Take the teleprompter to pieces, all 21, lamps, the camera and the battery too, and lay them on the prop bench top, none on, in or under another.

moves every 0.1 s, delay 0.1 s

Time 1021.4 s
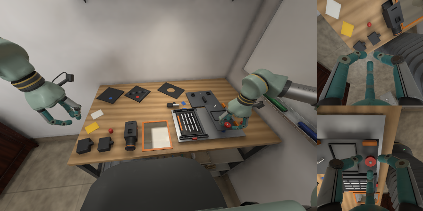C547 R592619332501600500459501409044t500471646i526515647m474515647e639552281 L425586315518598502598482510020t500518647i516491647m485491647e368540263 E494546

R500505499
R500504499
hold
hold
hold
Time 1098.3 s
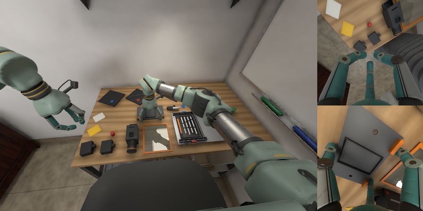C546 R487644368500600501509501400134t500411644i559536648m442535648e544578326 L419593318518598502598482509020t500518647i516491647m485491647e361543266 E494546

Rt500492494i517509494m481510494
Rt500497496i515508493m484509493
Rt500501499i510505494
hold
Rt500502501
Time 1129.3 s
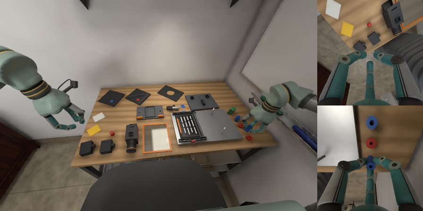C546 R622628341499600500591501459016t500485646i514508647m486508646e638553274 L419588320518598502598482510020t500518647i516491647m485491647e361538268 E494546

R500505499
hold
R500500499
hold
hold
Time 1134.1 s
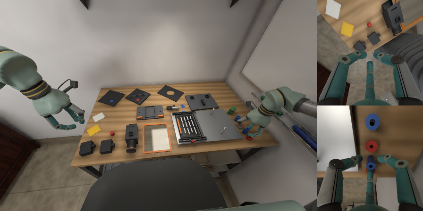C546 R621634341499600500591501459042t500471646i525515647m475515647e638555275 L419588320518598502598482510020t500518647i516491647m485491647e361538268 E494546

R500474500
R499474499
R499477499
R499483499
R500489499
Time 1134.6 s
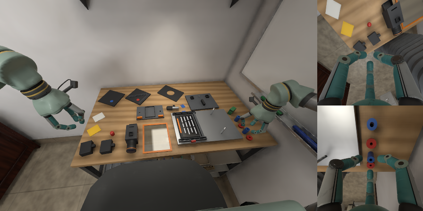C546 R621625341499600501591501459042t500471646i525515647m475515647e638553274 L419588320518598502598482510020t500518647i516491647m485491647e361538268 E494546

hold
hold
hold
hold
R497495499t500492500i508504500m493504500
R493491500500499500500t500483500i515508500m486508500
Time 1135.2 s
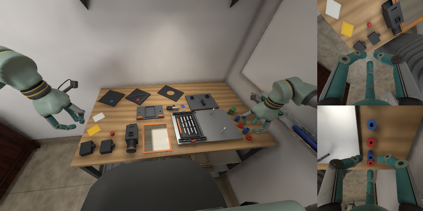C546 R622623341499600500591501459043t500471646i525515647m474515647e639552274 L419588320518598502598482510020t500518647i516491647m485491647e361538268 E494546

R485484502500498500500t500477500i521512499m480511499
R477479503500496500500t500475500i523513499m477513499
R467476505500494500500t500474500i524514500m476514500
R459477507499492499500t500477500i524514500m476514500
R451482508500490499500t500486500
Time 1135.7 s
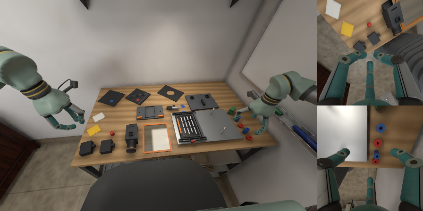C546 R614617343499600500593501463115t500434647i557533647m443533648e638551276 L419588320518598502598482510020t500518647i516491647m485491647e361538268 E494546

R444488508500488499500t500491499
R439492508500487499500
R436495508500486499500t500497500
R435497508500486499500
R436500507500486499500
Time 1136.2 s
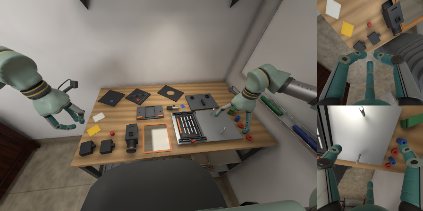C546 R592613346501600500598499479142t500421647i569540647m431540647e633551287 L419588320518598502598482510020t500518647i516491647m485491647e361538268 E494546

R438500506500486499500
R439500505500487499500
R443503504500488499500
R447506503500489499500
R452511502500491499500
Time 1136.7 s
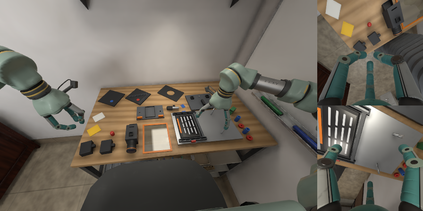C546 R569614349503600500600497496142t500421647i569540647m431540647e622552303 L419588320518598502598482510020t500518647i516491647m485491647e361538268 E494546

R456514502500492499500
R460517502500494499500
R463519503500494499500
R467519502500495499500
R471517502500496500500
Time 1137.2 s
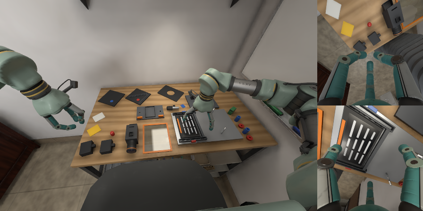C546 R552620350505600500600495507142t500421647i569540647m431540647e611555313 L419588320518598502598482510020t500518647i516491647m485491647e361538268 E494546

R478513501500497500500
R484509500
R491505499
R496501499500499500500
R499500499
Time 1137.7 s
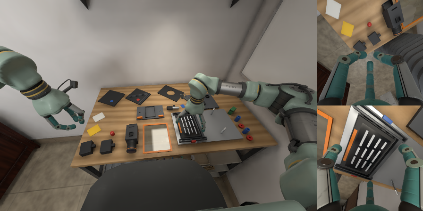C546 R545625351505600500599495510142t500421647i569540647m431540647e604559318 L419588320518598502598482510020t500518647i516491647m485491647e361538268 E494546

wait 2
R500500499
R500502498
R500506498
R500509498
R500512498
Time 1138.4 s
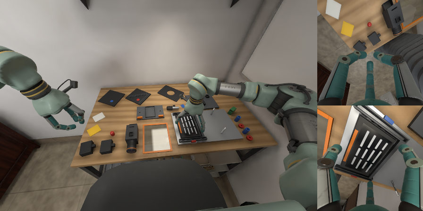C546 R545626351505600500599495510142t500421647i569540647m431540647e603559319 L419588320518598502598482510020t500518647i516491647m485491647e361538268 E494546

R499513498
R499511499
R499507499
hold
R500501499
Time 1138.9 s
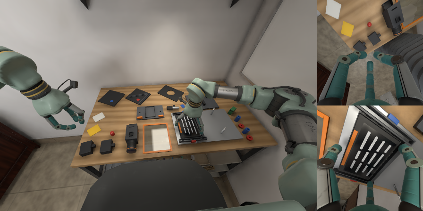C546 R544630350505600500599495510142t500421647i569540647m431540647e603562319 L419588320518598502598482510020t500518647i516491647m485491647e361538268 E494546

hold
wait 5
R500500498
R500501498
R500502498
R500502499
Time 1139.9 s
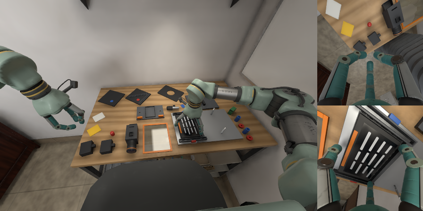C546 R544631350505600500599495510142t500421647i569540647m431540647e602563319 L419588320518598502598482510020t500518647i516491647m485491647e361538268 E494546

R501502499
R501502499
hold
R501501499
R500502499
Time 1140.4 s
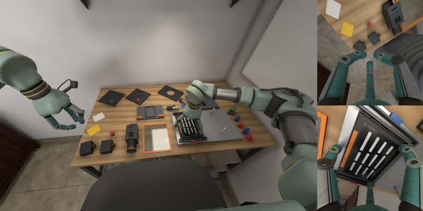C546 R544632350505600500599495510142t500421647i569540647m431540647e602563318 L419588320518598502598482510020t500518647i516491647m485491647e361538268 E494546

R500502499501500500500
R500502499
R501502499
R501502499i499499500
R501503499
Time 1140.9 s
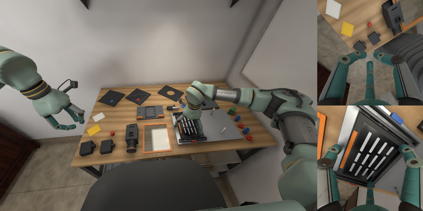C546 R544633350505600501599495510142t500421647i569540647m431540647e602564318 L419588320518598502598482510020t500518647i516491647m485491647e361538268 E494546

R501499499m501499500
hold
Rm502499500
hold
hold
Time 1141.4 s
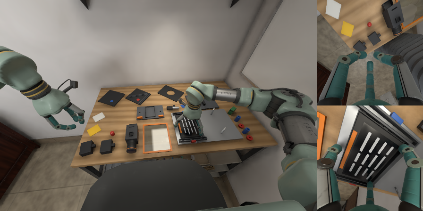C546 R544633350506600501599494510142t500421647i569540646m431540646e602564318 L419588320518598502598482510020t500518647i516491647m485491647e361538268 E494546

Ri499499501
Rt500499499
hold
hold
Rt500501500i499499500
Rt500502500
hold
Rt500502500
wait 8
R501499499500500501500
R502499499
hold
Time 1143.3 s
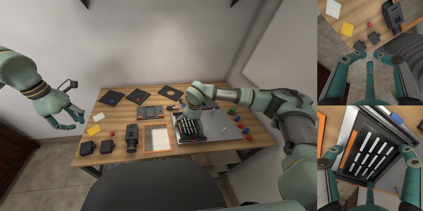C546 R544633350505600501599495510141t500423646i569539646m431539646e602564318 L419588320518598502598482510020t500518647i516491647m485491647e361538268 E494546

R502499499500500502500
hold
R502499499
hold
hold
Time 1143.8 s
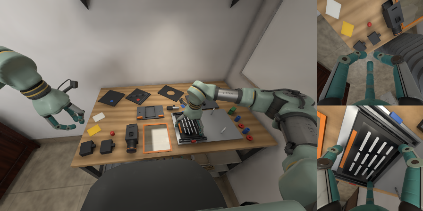C546 R544633350504600501599496510141t500423646i569539646m432539646e604564318 L419588320518598502598482510020t500518647i516491647m485491647e361538268 E494546

Rt500502500
Rt500505501
Rt500505501
Rt500505501
Rt500504501
Rt500505501
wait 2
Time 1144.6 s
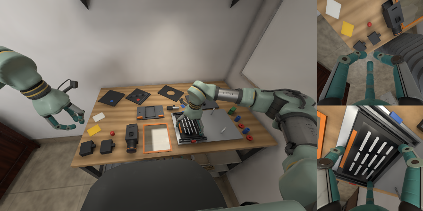C546 R544633350503600501599497510137t500428647i569539646m432539646e604564318 L419588320518598502598482510020t500518647i516491647m485491647e361538268 E494546

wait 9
Rt500508500
hold
Rt500508501
Rt500507501
hold
hold
hold
hold
hold
R502500499
hold
R502501499
R502502499
hold
hold
hold
R503502499500500501500t500510501
hold
Rt500510501
hold
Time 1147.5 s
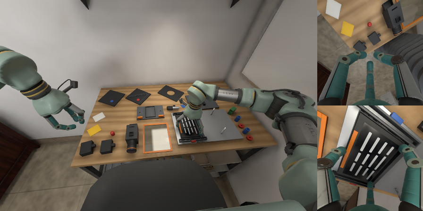C546 R544633350503600501599497510136t500431647i569540646m432540646e604564318 L419588320518598502598482510020t500518647i516491647m485491647e362538268 E494546

Ri499498501
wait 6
R503502499500500501500
R503502499500500502500
R503502499499500503500
R504501499499500504500
R504501500499500505500
R503501500499500506500
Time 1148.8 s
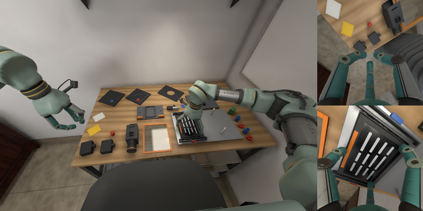C546 R544633351501600500599499510135t500432647i569540646m432540646e605564317 L419588320518598502598482510020t500518647i516491647m485491647e362538268 E494546

R503502499499500506500
R503502499499500506500t500506501
R502503499499500506500t500502500i499500500m501500500
R502503499499500505500t500505500m501501500
R501503498499500505500
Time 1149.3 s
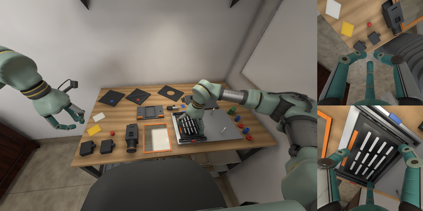C546 R545637347494600500599506509130t500440648i569539647m431539646e607570310 L419593318518598502598482509020t500518647i516491647m485491647e361543266 E494546

Rm502501501
R501503498499499504500m502500501
hold
hold
Ri499499501
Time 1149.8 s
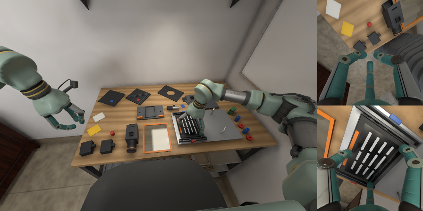C546 R545637347491600499599510509128t500444648i569540646m431540646e609571309 L419593318518598502598482509020t500518647i516491647m485491647e361543266 E494546

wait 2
R501503499
R501501499
R500500499
R500499498
R499498499
R499497499500500501500
hold
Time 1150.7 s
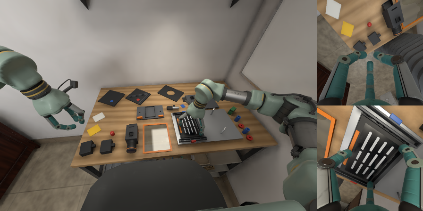C546 R544632350490599499599510511127t500444648i569540646m432540646e609566313 L419588320518598502598482510020t500518647i516491647m485491647e361538268 E494546

hold
R499498499
hold
R501499499
R501499499
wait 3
Rt500491499
hold
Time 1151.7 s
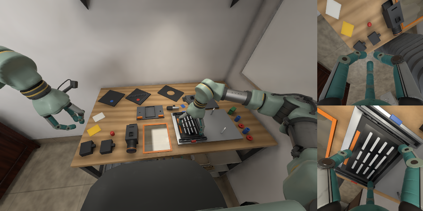C546 R544631350489599499599511511126t500444648i568539647m433540646e609566313 L419588320518598502598482510020t500518647i516491647m485491647e361538268 E494546

hold
hold
Rt500499500
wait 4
R499499499500500499500
R498499499500500498500
R496499498501500496500
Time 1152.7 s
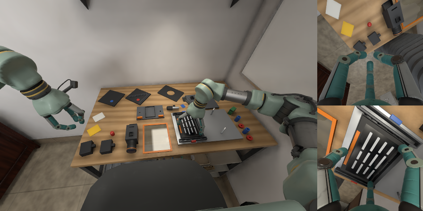C546 R544631350489599499599511511132t500435647i568539647m433540646e609566313 L419588320518598502598482510020t500518647i516491647m485491647e361538268 E494546

R494500498501500494500
R492501498501500491500
R491502499501500490500
R492502500501500490500
R494502499501500491500
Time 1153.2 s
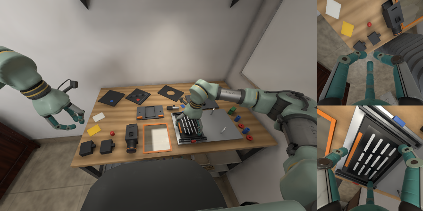C546 R542632350498600500599502511132t500435647i568539647m433540646e604564317 L419588320518598502598482510020t500518647i516491647m485491647e361538268 E494546

R497501499501500493500
R498500499501500495500
hold
hold
R501499499
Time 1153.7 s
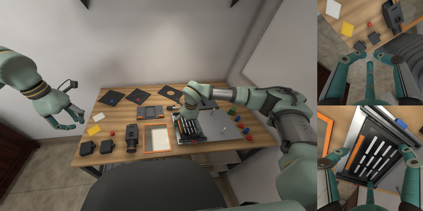C546 R540633350507600501599493511132t500435647i568539647m433540646e599563320 L419588320518598502598482510020t500518647i516491647m485491647e361538268 E494546

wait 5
R501500499
hold
R502500499
hold
R503499499
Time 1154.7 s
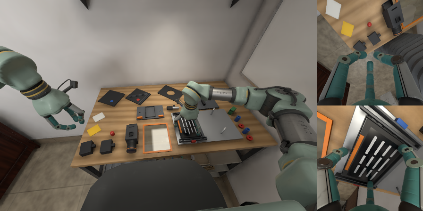C546 R541633350507600501599493510132t500435647i568539647m433540646e599563320 L419588320518598502598482510020t500518647i516491647m485491647e361538268 E494546

R503499499
R503500499
R503500499
R503499499
hold
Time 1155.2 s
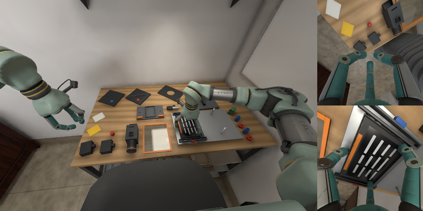C546 R542633350507600501599493510132t500435647i568539647m433540646e600563320 L419588320518598502598482510020t500518647i516491647m485491647e361538268 E494546

R503498500
R503499500t500504499
R504499500t500503499
R504499500
R504499500t500505499
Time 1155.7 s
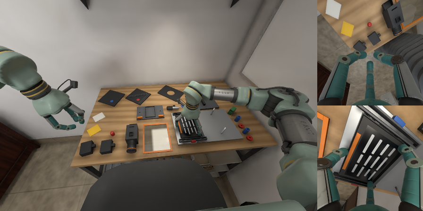C546 R542633350507600501599493511132t500435646i568539647m433540646e600563320 L419588320518598502598482510020t500518647i516491647m485491647e361538268 E494546

R504499500t500506499
Rt500509500
R504499499t500512500
R504499500t500515501
R505499499t500517501
Rt500519502
Rt500519502
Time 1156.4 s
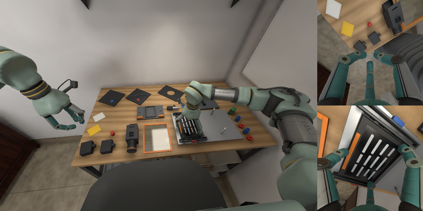C546 R543633350507600501599493511130t500437645i568539647m433540646e601563319 L419588320518598502598482510020t500518647i516491647m485491647e362538268 E494546

R502500499t500518502
Rt500517501
Rt500515500
Rt500510499
Rt500506499
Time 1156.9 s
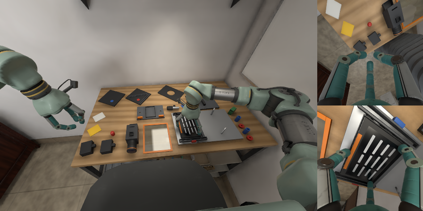C546 R542633350506600501599494511128t500440648i568539647m433540646e601563320 L419588320518598502598482510020t500518647i516491647m485491647e362538268 E494546

Rt500502498
R504501499t500501498
R504501500t500502498
R504500500t500504499
R504500500t500508500
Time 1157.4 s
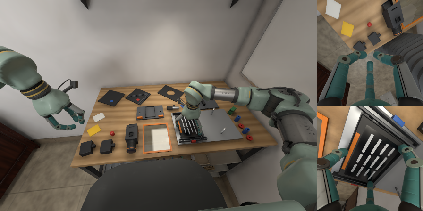C546 R543633350507600501599493511132t500436644i568539647m433540646e601563319 L419588320518598502598482510020t500518647i516491647m485491647e361538268 E494546

R504499499t500511502
R505499499t500514503
Rt500516503
R506499500t500517503
R506499500t500518502
R507499500t500518500
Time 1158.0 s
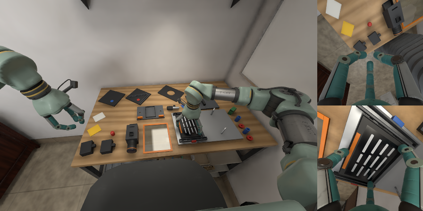C546 R543633351506600501599494511130t500437647i568539647m433540646e602563319 L419588320518598502598482510020t500518647i516491647m485491647e362538268 E494546

Rt500513500
R506499499t500509499
R506499499t500506499
Rt500504499
R505499499t500505499
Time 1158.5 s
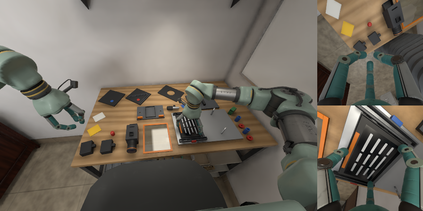C546 R544632351506600501599494511132t500435647i568539647m433540646e602562319 L419588320518598502598482510020t500518647i516491647m485491647e362538268 E494546

R504499499t500506499
R504499499t500509500
R504499499t500512500
R504500499t500515500
Rt500515501
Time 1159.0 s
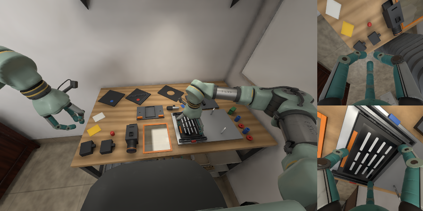C546 R544631351506600501599493511130t500438645i568539647m433540646e602562319 L419588320518598502598482510020t500518647i516491647m485491647e361538268 E494546

Rt500515501
Rt500513502
Rt500510502
R505502499t500507502
Rt500504501
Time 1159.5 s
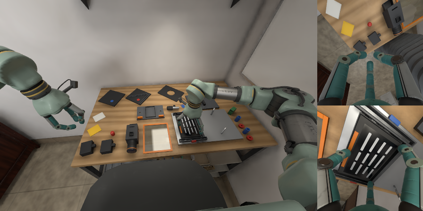C546 R544631351506600501599494511128t500441647i568539647m433540646e603562319 L419588320518598502598482510020t500518647i516491647m485491647e362538268 E494546

R504502499t500502500
R504499499500500500500t500500499
R504496499499500503500t500500497
R505493499499501508500t500499497
R505490499498501514500
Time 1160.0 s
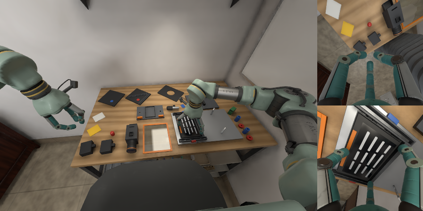C546 R545631351505600501599495511131t500437646i568539647m433540646e603562318 L419588320518598502598482510020t500518647i516491647m485491647e361538268 E494546

R506490499498501517500t500499501
R506490499498500517500t500499502
R505492499499500514500t500498502
R503494500499500510500
hold
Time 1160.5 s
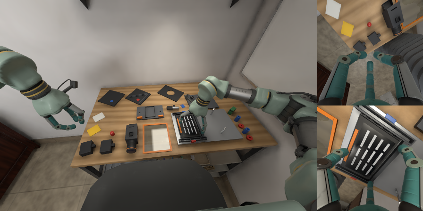C546 R546628351486599498598514510131t500436646i568539647m433540646e611564311 L419588320518598502598482510020t500518647i516491647m485491647e361538268 E494546

R500498499
hold
hold
hold
Rt500506500
Rt500523501
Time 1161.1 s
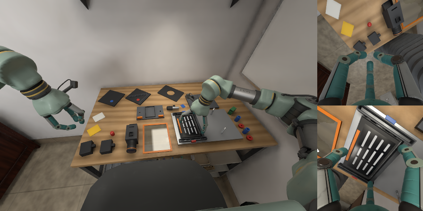C546 R546627351481598498598519510132t500435646i568539647m433540646e613564310 L419588320518598502598482510020t500518647i516491647m485491647e361538268 E494546

Rt500525501
Rt500518503
Rt500515502
Rt500515501
Rt500517500
